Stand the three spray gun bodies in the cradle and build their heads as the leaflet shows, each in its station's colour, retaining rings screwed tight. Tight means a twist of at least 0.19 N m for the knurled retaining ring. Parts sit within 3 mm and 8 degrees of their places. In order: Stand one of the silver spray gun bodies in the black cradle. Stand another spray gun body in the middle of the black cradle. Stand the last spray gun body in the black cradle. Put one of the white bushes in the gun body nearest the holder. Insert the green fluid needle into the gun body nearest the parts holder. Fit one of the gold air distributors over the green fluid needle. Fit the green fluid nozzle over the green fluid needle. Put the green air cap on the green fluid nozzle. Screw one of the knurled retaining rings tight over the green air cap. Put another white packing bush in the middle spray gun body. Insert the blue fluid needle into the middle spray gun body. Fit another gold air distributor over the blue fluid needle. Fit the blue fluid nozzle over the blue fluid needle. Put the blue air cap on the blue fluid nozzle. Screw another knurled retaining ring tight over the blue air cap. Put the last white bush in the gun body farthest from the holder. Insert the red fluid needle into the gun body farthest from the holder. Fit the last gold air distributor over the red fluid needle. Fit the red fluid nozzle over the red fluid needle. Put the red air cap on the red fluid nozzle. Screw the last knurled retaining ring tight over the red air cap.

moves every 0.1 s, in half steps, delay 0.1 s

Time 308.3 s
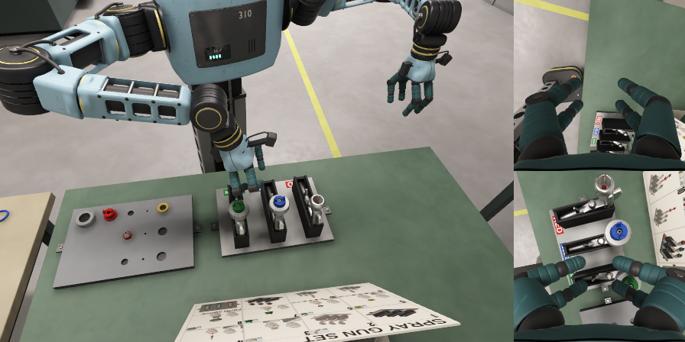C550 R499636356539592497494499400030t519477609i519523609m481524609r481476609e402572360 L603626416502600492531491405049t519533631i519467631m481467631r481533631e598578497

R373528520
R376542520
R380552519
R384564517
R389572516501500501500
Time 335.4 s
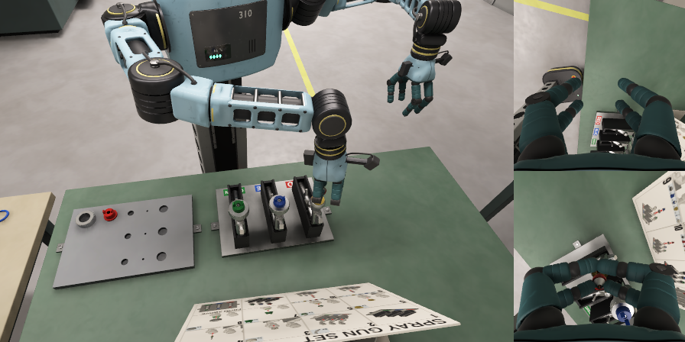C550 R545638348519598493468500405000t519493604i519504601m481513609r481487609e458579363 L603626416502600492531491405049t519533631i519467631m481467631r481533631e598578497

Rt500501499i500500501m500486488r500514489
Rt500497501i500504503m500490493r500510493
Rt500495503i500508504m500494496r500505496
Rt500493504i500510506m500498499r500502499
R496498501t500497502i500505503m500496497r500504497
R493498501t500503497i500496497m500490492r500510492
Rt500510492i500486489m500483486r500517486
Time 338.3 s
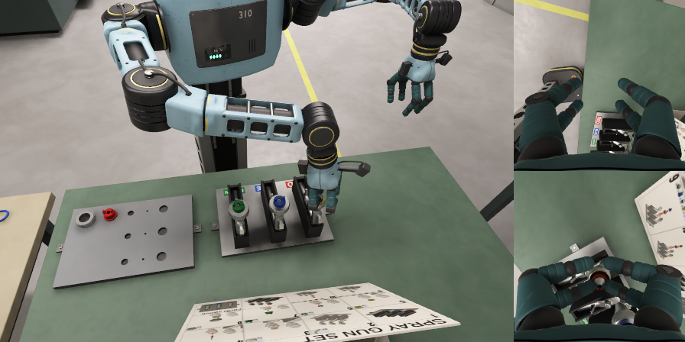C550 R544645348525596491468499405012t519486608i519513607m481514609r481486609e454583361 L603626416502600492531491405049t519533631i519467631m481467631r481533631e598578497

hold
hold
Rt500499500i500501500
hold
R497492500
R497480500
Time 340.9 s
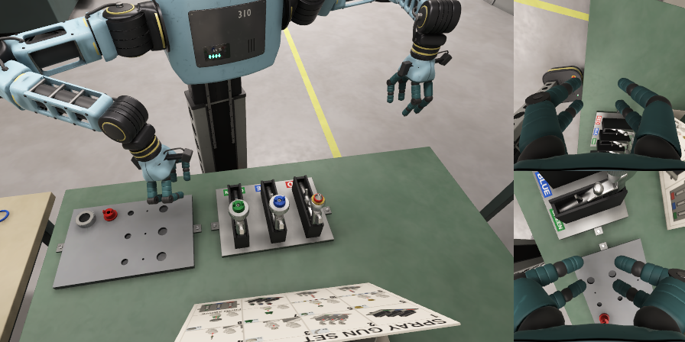C550 R454645354530595496487500401035t519474610i519525609m481525610r481475610e368583387 L603626416502600492531491405049t519533631i519467631m481467631r481533631e598578497

R373552511500492500500e460504608
R373550511500492500500e469500600
R375550510500492500500e479502591
R375552510500492500500e487496576
R385558509501492501500e491498559
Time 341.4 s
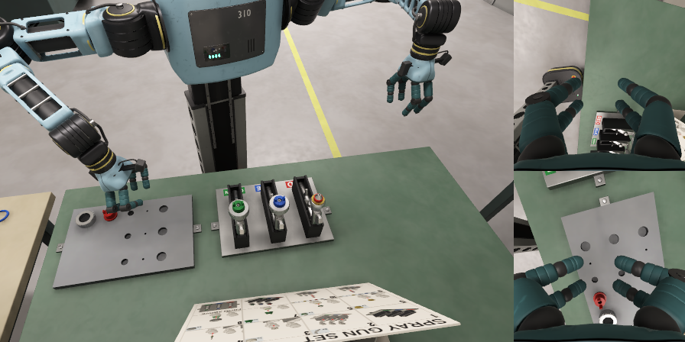C550 R427657356531595498493500400035t519474610i519525609m481525610r481475610e359583411 L603626416502600492531491405049t519533631i519467631m481467631r481533631e598578497

R400566508
R429566507500496503500
R459554505
R483536502
hold
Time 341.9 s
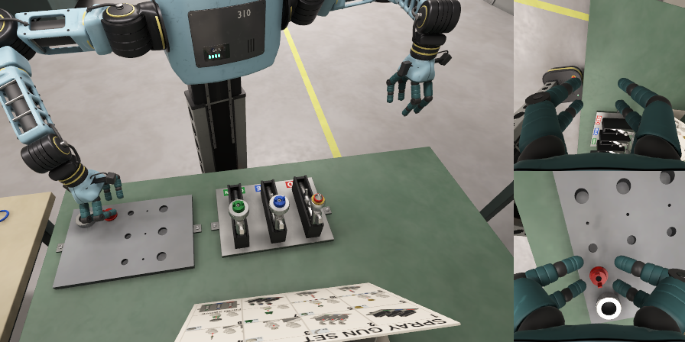C550 R407670358531595500497500400035t519474610i519525609m481525610r481475610e358583418 L603626416502600492531491405049t519533631i519467631m481467631r481533631e598578497

R499506501500500500500
hold
hold
hold
hold
hold
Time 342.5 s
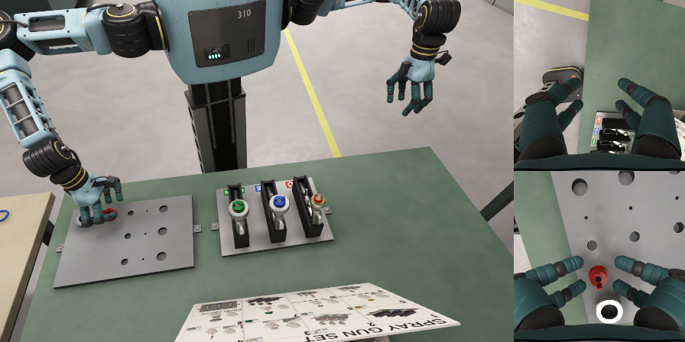C550 R407672358531595499497500400035t519474610i519525609m481525610r481475610e358583417 L603626416502600492531491405049t519533631i519467631m481467631r481533631e598578497

hold
hold
R503500503
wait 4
R499506501
R500514503
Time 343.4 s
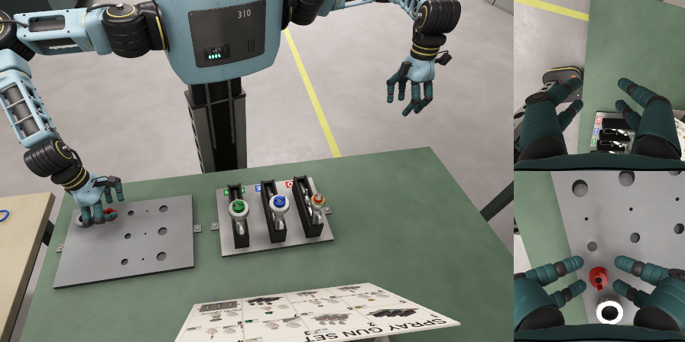C550 R407672358531595499497500400035t519474610i519525609m481525610r481475610e358583417 L603626416502600492531491405049t519533631i519467631m481467631r481533631e598578497

R498524504
R498530504
R498528504
R500522503
hold
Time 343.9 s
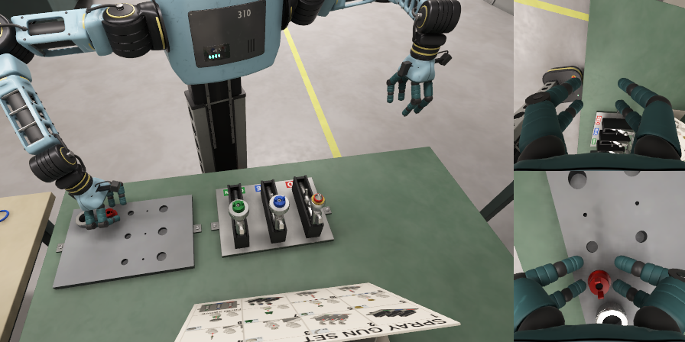C550 R407678358531595499497500400035t519474610i519525609m481525610r481475610e358583414 L603626416502600492531491405049t519533631i519467631m481467631r481533631e598578497

hold
hold
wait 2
Rt500510499i500495500m500491499r500509499
hold
Rt500505499m500495499r500505499
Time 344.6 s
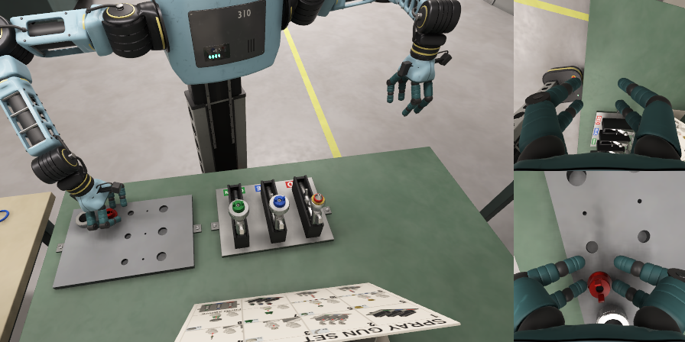C550 R407679358531595499497500400028t519479610i519523609m481522610r481478610e358583413 L603626416502600492531491405049t519533631i519467631m481467631r481533631e598578497

Rt500503500i500495500m500500499r500500499
Rt500501500i500499500m500498499r500502499
Rt500503498i500497497m500494497r500505497
Rt500504497i500495496m500491496r500509496
Rt500505497i500493496m500490495r500510495
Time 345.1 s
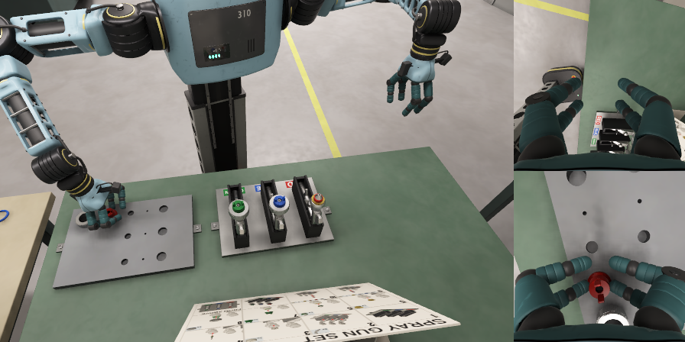C550 R407679358531595499497500400018t519485608i519518608m481519609r481480609e358583413 L603626416502600492531491405049t519533631i519467631m481467631r481533631e598578497

R499492501t500503498i500495497
R499480501i500497499
R504458502t500496503i500503504m500496500r500504500e497500524
R515430502r500505500e497502532
R543416500m500495499
